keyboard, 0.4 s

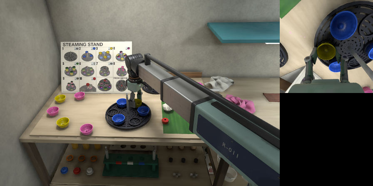R -35 611 850, 0 100 0, -52 0 -85, 52. Base. Camera 1456, -1 55 84, 100 3 0

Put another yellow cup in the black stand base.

> r4 z15
